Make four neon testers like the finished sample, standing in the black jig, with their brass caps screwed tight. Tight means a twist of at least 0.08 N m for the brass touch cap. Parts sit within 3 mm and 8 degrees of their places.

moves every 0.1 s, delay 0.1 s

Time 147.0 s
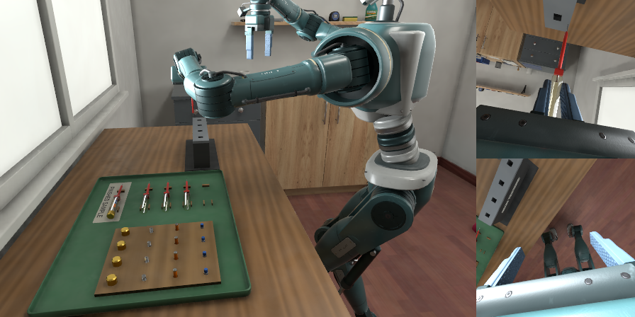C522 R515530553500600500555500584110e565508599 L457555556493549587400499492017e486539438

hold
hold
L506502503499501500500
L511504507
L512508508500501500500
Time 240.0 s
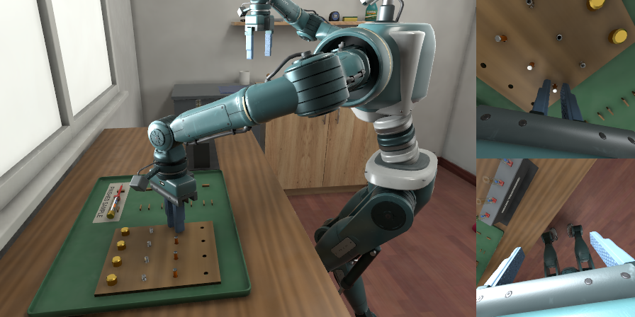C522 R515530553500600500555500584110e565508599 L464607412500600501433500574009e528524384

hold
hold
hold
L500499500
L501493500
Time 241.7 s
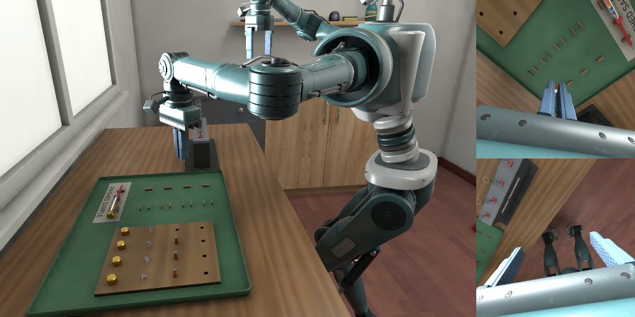C522 R515530553500600500555500584110e565508599 L464578455500600500433500574006e510528396

Re500500500 L499478549e470500531
L499478548e470496534
L499477548
L500480548
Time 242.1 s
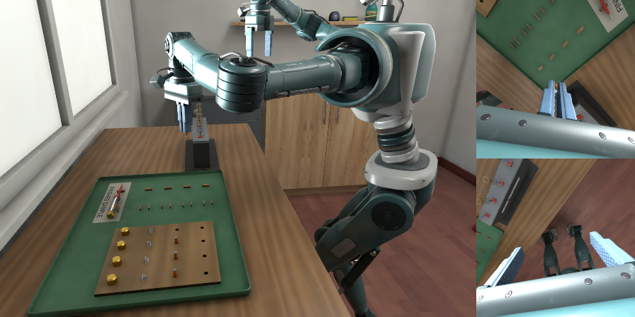C522 R515531553500600500555500584110e565508599 L463568476500600500433500574006e497528411

L501481550
L501485551
L500490553
L499495553
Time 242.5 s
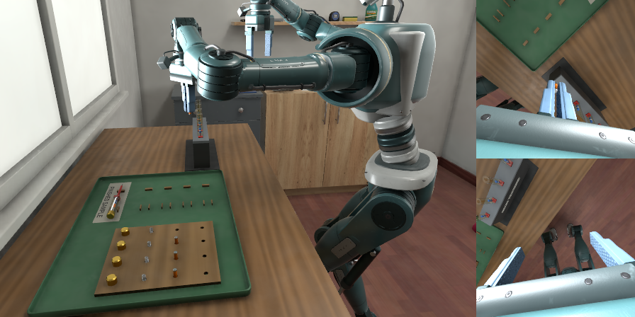C522 R515530553500600500555500584110e565508599 L463561499501600500433500574006e487526431

L499498553
L499500552
L499500552
L499501552
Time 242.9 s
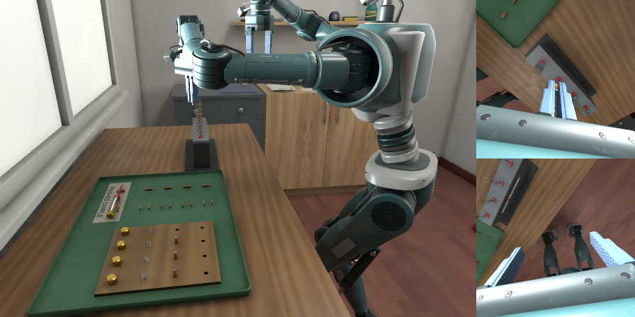C522 R515530553500600500555500584110e565508599 L463561522501600500433501574006e483524453

L499501554
L499502553
L499502550
L498502545
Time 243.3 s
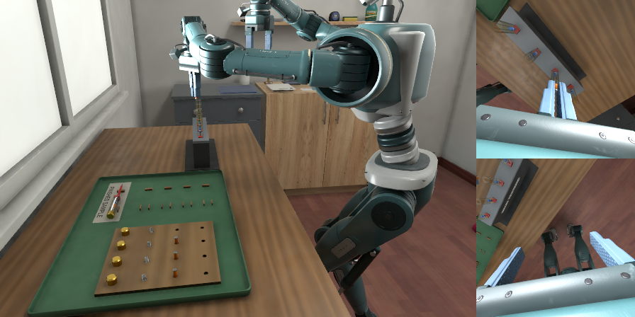C522 R515530553500600500555500584110e565508599 L462562545501600500433501574006e487522476

L498501539
L498504527
L499508516
L499509506
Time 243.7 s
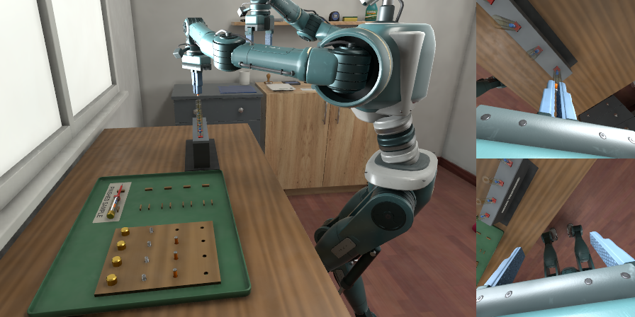C522 R515530553500600500555500584110e565508599 L462563558500600500433500574006e493521491

L499506501
L500503500
L500501500
hold
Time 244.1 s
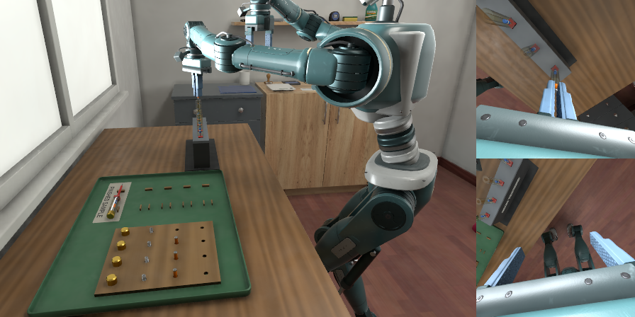C522 R515530553500600500555500584110e565508599 L462565558500600501433500574006e493522491

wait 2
L500501499
L499502498
L499503498
L499504499
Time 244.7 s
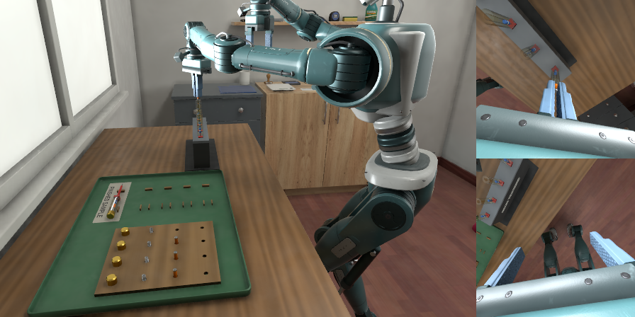C522 R515530553500600500555500584110e565508599 L461566558500600501433500574006e492522490

L500505500
L501505500
hold
hold
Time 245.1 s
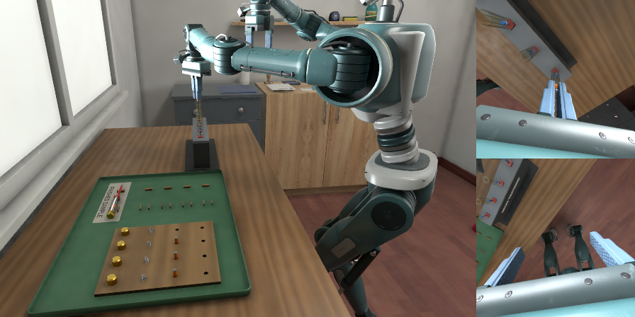C522 R515531553500600500555500584110e565508599 L462568558500600501433500574006e492523490

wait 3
L500500500500500500514
L500500500500500500508
hold
hold
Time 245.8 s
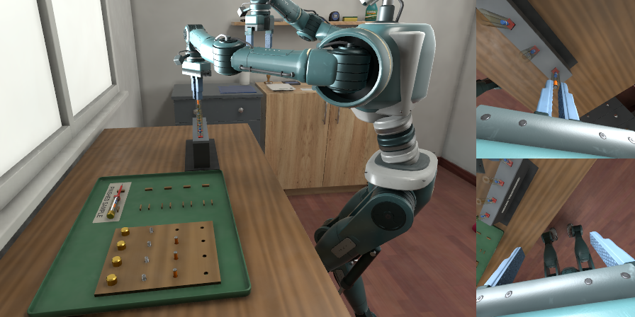C522 R515530553500600500555500584110e565508599 L462568558500600501433500574014e492523490

L500496499
L500489498
L501486490500500500506
L501489478
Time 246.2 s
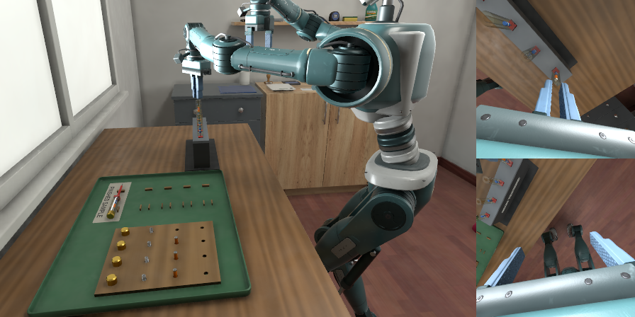C522 R515531553500600500555500584110e565508599 L462565557500600501433500574014e491522488

L501493464
L501497452
L501500446
L502500444
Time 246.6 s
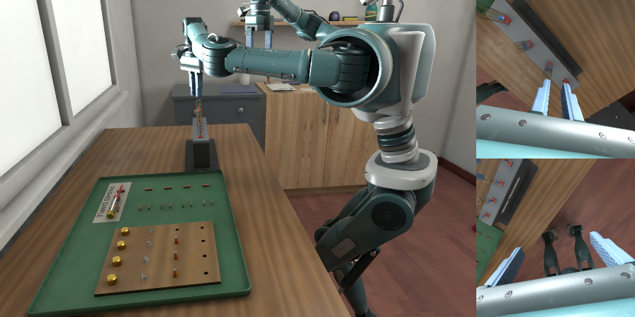C522 R515531553500600500555500584110e565508599 L462562539500600501433499574020e484523467

L503500443
L502500444
L501500445
L500500446
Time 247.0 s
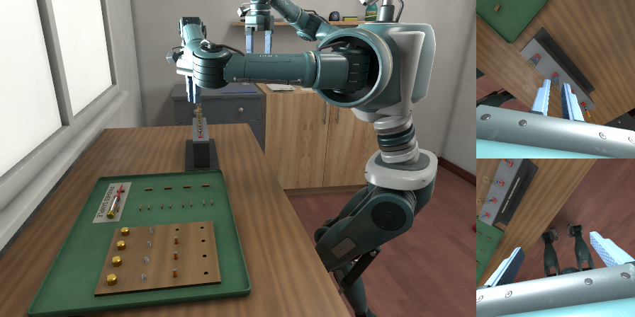C522 R515530553500600500555500584110e565508599 L463562515500600501433499574020e484526442

L500501445
L500502445
L500506445
L502512446
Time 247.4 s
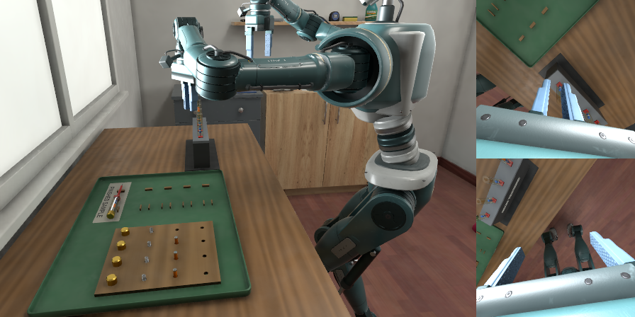C522 R515531553500600500555500584110e565508599 L464563491500600501433499574020e491527420

L503517447
L503519447
L502520447
L500520449
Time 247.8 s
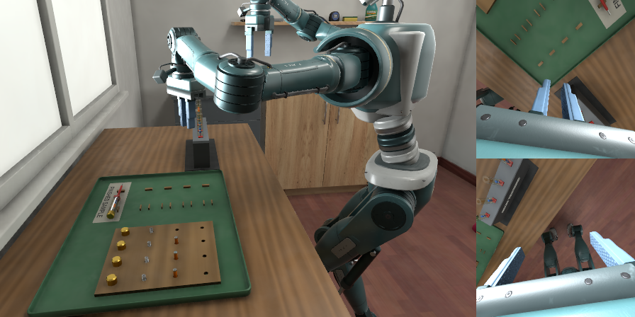C522 R515531553500600500555500584110e565508599 L465570467500600501433499574020e504528401

L499520449
L500521448
L501521449
L502520449
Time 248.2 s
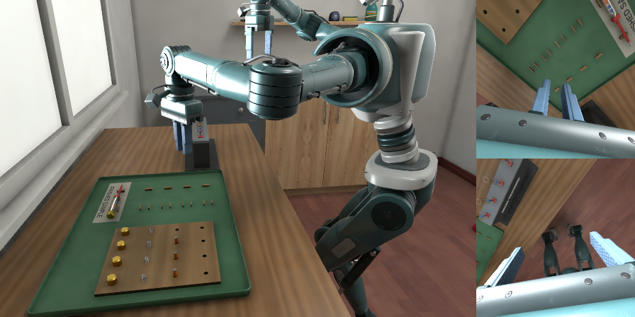C522 R515530553500600500555500584110e565508599 L465579444500600501433500574020e519526389

L502519448e531494481
L502520447e529495485
L501519448e524496489
L501519447
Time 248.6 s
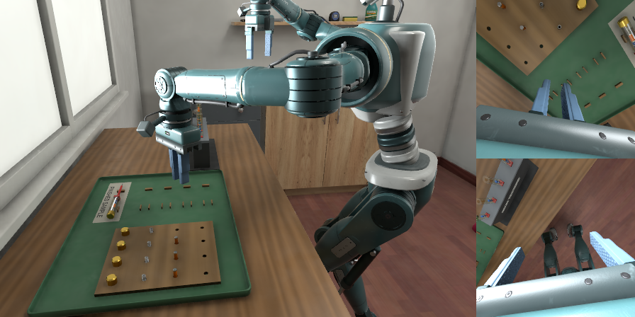C522 R515530553500600500555500584110e565508599 L466588421500600501433500574020e531523383

L500517452
L501515460
L501515472
L501516484
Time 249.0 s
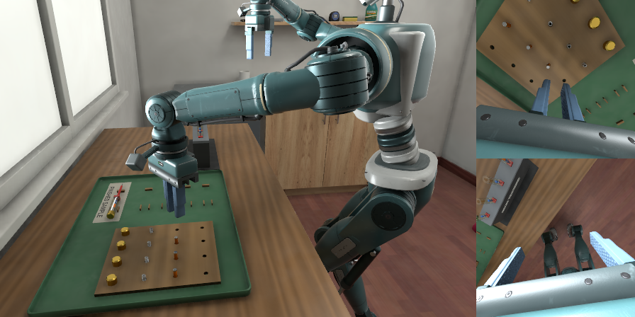C522 R515530553500600500555500584110e565508599 L467596402500600501433500574020e536522381

L500514492
L500509497
L499504500
hold
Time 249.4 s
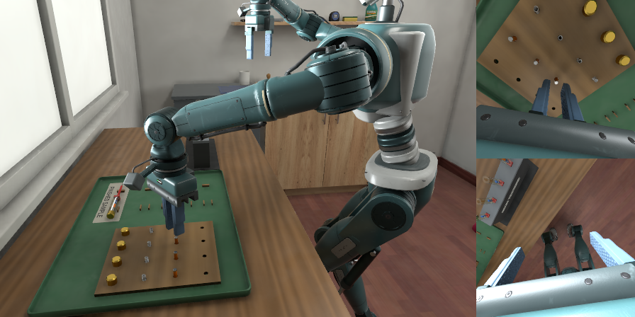C522 R515530553500600500555500584110e565508599 L467601399500600501433500574020e536522381

hold
hold
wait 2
L501506501
L501513501
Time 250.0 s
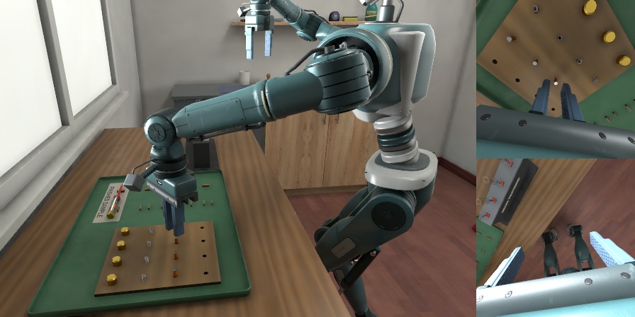C522 R515530553500600500555500584110e565508599 L467602399500600500433500574020e535522381

L500515501
L500512501
L500509500
L499505500
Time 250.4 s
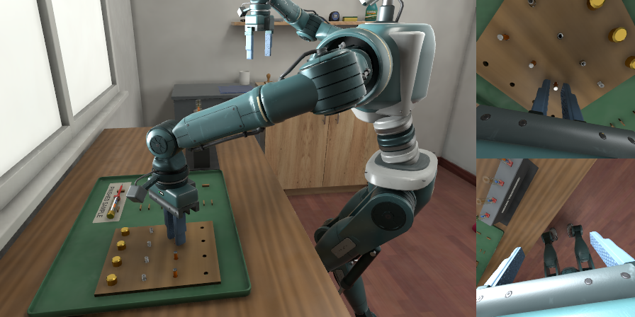C522 R515530553500600500555500584110e565508599 L467607399500600500433500574020e534522382

hold
hold
L500500500500500500480
hold
hold
